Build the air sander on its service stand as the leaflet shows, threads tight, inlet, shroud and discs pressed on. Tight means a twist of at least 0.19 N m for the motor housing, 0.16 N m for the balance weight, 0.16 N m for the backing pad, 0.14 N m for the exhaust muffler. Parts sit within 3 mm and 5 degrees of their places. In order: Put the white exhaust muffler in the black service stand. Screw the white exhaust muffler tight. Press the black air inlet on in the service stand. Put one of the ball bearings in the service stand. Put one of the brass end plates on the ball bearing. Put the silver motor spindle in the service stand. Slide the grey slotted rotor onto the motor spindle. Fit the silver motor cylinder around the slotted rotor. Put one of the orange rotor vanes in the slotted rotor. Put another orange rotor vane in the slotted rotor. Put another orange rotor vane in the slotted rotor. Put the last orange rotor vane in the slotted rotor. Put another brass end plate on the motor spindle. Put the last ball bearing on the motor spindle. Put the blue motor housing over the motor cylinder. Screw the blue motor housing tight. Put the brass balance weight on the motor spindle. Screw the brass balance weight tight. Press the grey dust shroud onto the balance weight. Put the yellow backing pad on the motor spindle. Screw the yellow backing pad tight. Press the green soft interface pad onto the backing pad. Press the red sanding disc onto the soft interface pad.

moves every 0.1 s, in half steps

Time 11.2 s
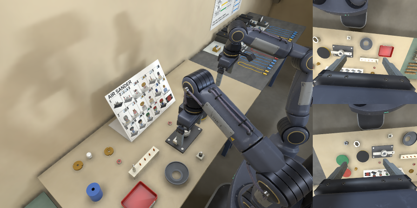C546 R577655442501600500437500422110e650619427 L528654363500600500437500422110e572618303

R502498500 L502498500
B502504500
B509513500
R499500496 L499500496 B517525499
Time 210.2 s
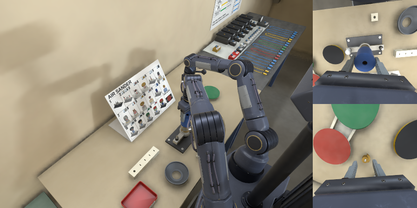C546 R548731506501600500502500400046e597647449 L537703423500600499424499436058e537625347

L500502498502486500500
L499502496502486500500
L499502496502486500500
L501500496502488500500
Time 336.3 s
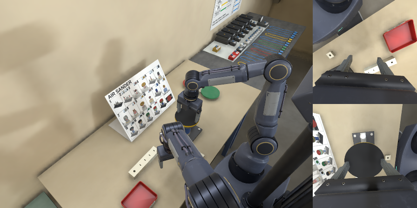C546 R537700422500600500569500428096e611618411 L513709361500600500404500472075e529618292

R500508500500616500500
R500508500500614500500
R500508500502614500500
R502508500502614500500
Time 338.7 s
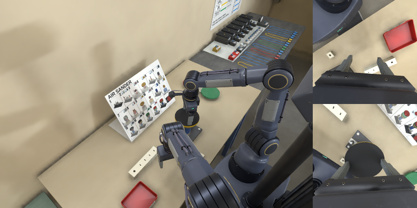C546 R537700423499600500489500599096e606615397 L513709361500600500404500472075e529618292

hold
R504500499
R504490499
R504468499
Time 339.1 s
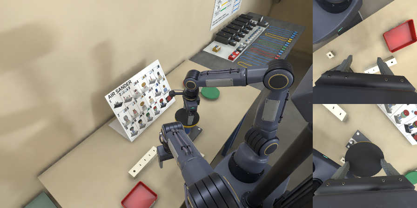C546 R537699423500600500490500600096e606615397 L513709361500600500404500472075e529618292

R507448505500496502504
R525456530500476500500
R540478555502452500503
R552496573500438500500
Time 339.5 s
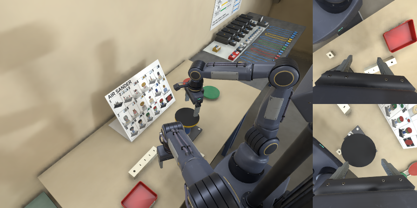C546 R543691431499600500467500594100e612615400 L513709361500600500404500472075e529618292

R559506576500434500500
R565508576500430500500
R566506574502430500500
R565506576502430500503
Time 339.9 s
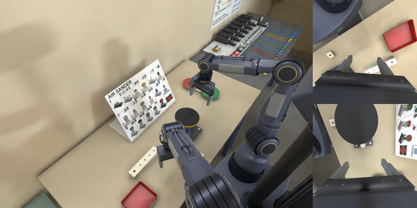C546 R556693447499600500425500566099e620616405 L513709361500600500404500472075e529618292

R563506577500430500504
R561504579500428500500
R561502577502430500500
R559504576502430500500
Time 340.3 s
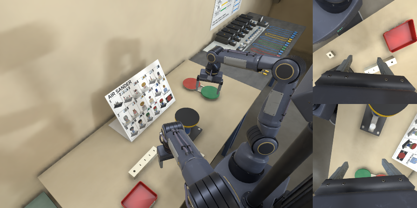C546 R569694465499600499402500519103e622617409 L513709361500600500404500472075e529618292

R559506578502430500503
R559508576502430500500
R558510574500430500500
R561508575500430500500
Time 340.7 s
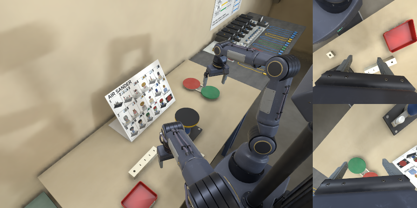C546 R580696479500600499403499475106e618618413 L513709361500600500404500472075e529618292

R563506577502430500503
R563504575502430500500
R557508570502432500500
R549526561502440500500
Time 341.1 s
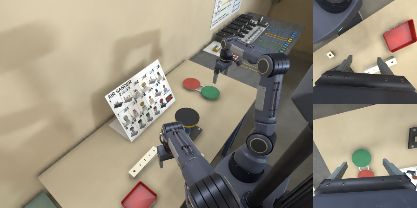C546 R594698497500600499432499427109e614622422 L513709361500600500404500472075e529618292

R538544547502454500500
R526562529502474500500
R513576512
R504582501e478518523
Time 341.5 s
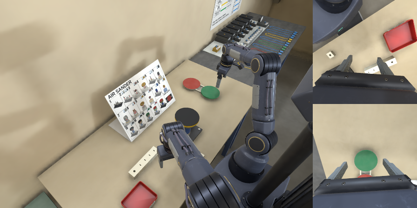C546 R599713503500600499445500416109e611626430 L513709361500600500404500472075e529618292

R502580500
R498578500
R498570498
R497556496
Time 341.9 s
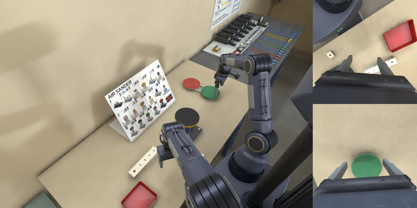C546 R599730503500600499445500417109e607631435 L513709362500600500404500472075e529618292

R500534498
R500514500
R500504498
hold
hold
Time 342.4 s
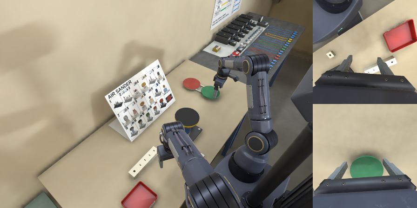C546 R599733503500600500445500417109e606633437 L513709361500600500404500472075e529618292

hold
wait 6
R497504495500506500500
R494512493500514500500
R494518491500514500500
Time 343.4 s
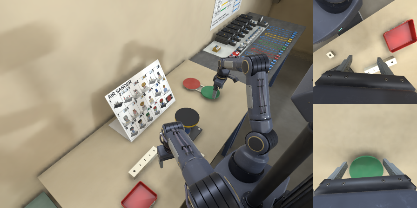C546 R598734503500600500442500418109e605633437 L513709361500600500404500472075e529618292

R494518491500512500500
R495518495
R497514496
R498508500
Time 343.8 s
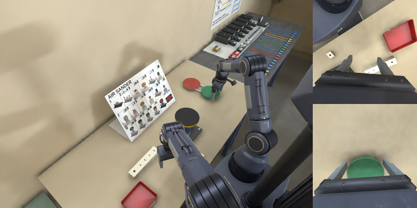C546 R597739502500600500437500423109e604634438 L513709361500600500404500472075e529618292

R496500503
R495498503
R495498503
R496498503
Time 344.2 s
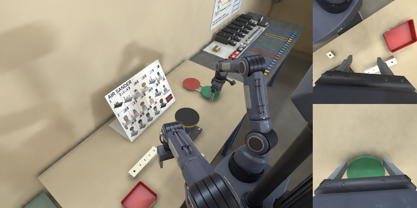C546 R596739503500600500437500423109e603635439 L513709361500600500404500472075e529618292

R496498501
hold
R498498498
hold
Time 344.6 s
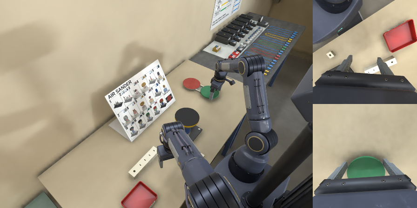C546 R595739503500600500437500423109e603635439 L513709361500600500404500472075e529618292

hold
R500498498
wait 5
R502500498
R504500497
hold
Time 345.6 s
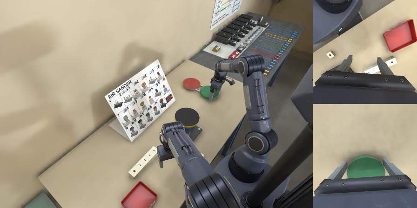C546 R595739503500600500437500423109e603635439 L513709361500600500404500472075e529618292

R500496498
R496496499
R494498501
R496498503
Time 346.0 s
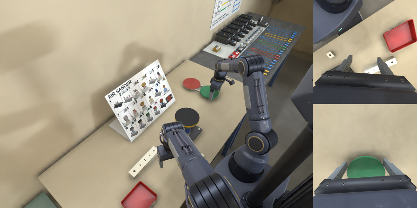C546 R594739503500600500437500423109e602635439 L513709361500600500404500472075e529618292

R498498502
hold
R500498500
hold
hold
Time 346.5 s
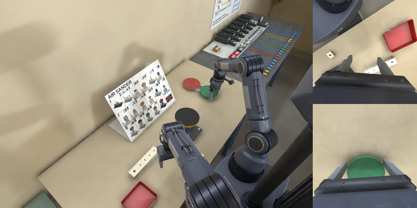C546 R594739504500600500437500423109e602636440 L513709361500600500404500472075e529618292

hold
hold
R499498496
R501498496
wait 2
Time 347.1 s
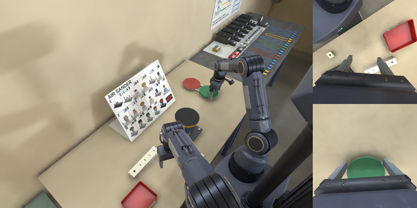C546 R594739504500600500437500423109e602636440 L513709361500600500404500472075e529618292

R498498500
R496498503
R495498503
hold
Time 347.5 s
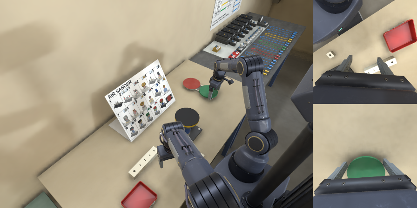C546 R593739505500600500437500423109e602636440 L513709361500600500404500472075e529618292

R498498498
R498500498
hold
hold
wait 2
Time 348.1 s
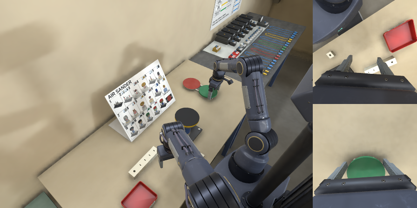C546 R593739505500600500437500423109e601636440 L513709361500600500404500472075e529618292

R500498498500500500493
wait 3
R502498498500500500490
hold
hold
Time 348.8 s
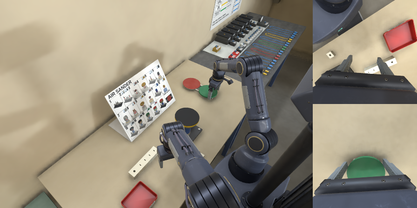C546 R593739505500600499437500423108e601636440 L513709361500600500404500472075e529618292

hold
R502472498
R500444498
R496426493
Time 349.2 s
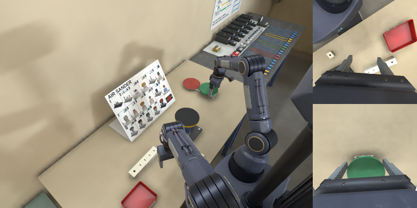C546 R593732505500600500437500423108e603634438 L513709361500600500404500472075e529618292

R490420482
R481422457
R472436434
R463448420
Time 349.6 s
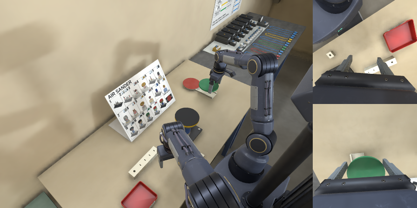C546 R588717495500600500437500423108e607626428 L513709361500600500404500472075e529618292

R456458415e522464440
R453464414
R453464412
R455464411
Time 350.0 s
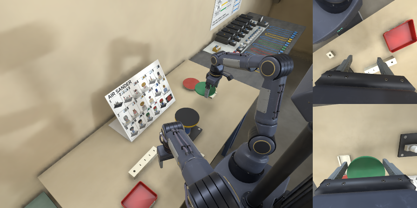C546 R577709476500600500437500423108e614619416 L513709361500600500404500472075e529618292

R453462412500502500500
R452460414
R454458416
R458458415
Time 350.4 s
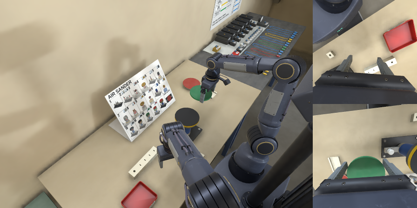C546 R568701461501600500436501423108e623617409 L513709361500600500404500472075e529618292

R459460412
R458462415
R456462415
R456460417
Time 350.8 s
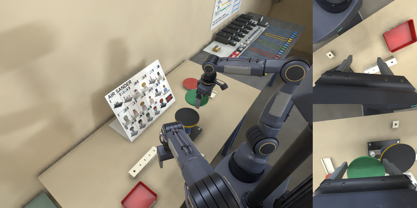C546 R557692440501600500436501423108e627617407 L513709361500600500404500472075e529618292

R453456414
R457456411
R461462412
R465482421
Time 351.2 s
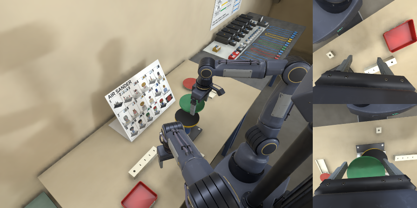C546 R548684422501600500436501423108e625616406 L513709361500600500404500472075e529618292

R469508439
R481532467
R491544488
R500546500
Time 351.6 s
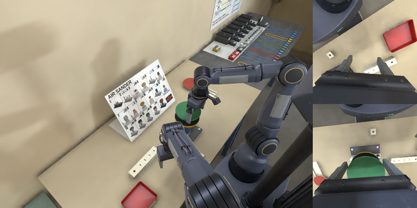C546 R544690416501600500436501423108e620616405 L513709361500600500404500472075e529618292

R503540504
R502528502
R502516500
R502508500
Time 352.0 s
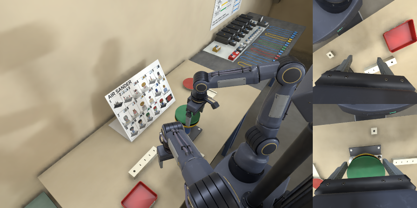C546 R544697416501600500436500423108e619616405 L513709361500600500404500472075e529618292

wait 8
R504500499
hold
hold
hold
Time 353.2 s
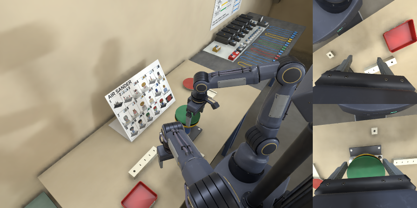C546 R544697416501600500436500423108e619616405 L513709361500600500404500472075e529618292

R500504498
R499510496
R500514498
R500512498
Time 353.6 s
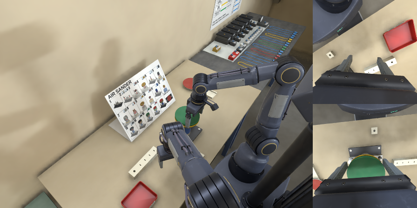C546 R544699416501600500436500423108e618616405 L513709361500600500404500472075e529618292

R502510498
R502508498
R502508500498494498500
R504508501498490498500
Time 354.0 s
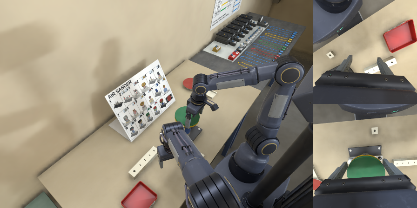C546 R544700416501600500438500422108e617616405 L513709361500600500404500472075e529618292

hold
R502510500500496500500
hold
hold
R502506498
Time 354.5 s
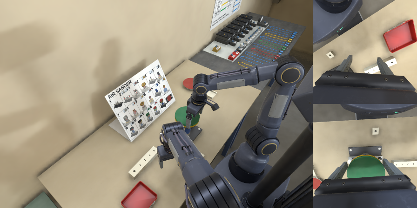C546 R544700416500600500440500420108e618616405 L513709361500600500404500472075e529618292

R502504498498498498514
R502502500
hold
R505504495500500500500
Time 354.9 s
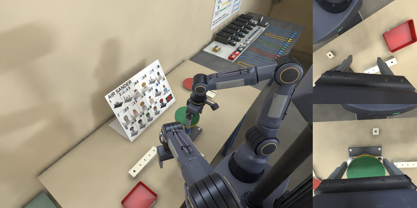C546 R544700416501600499440500420110e617616405 L513709361500600500404500472075e529618292

R509500492
R512498489
R514494491
R509470494
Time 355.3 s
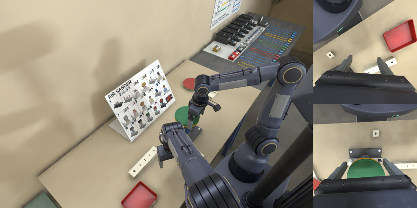C546 R546699415501600500440500420110e619616405 L513709361500600500404500472075e529618292

R503448504
R507446535
R515460570
R520480594500502500500
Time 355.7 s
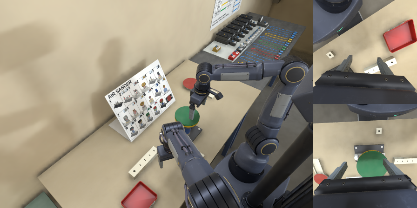C546 R548689425501600499440500420110e623616406 L513709361500600500404500472075e529618292

R522494604
R524500607
R524502607e477500505
R522502606
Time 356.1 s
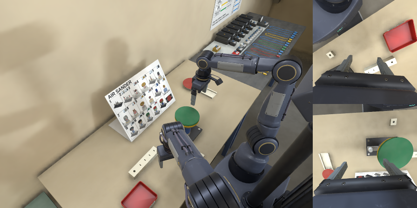C546 R553690448501600499440500420110e620616408 L513709361500600500404500472075e529618292

R518500605502502500500
R520498606
R524494605
R527496609
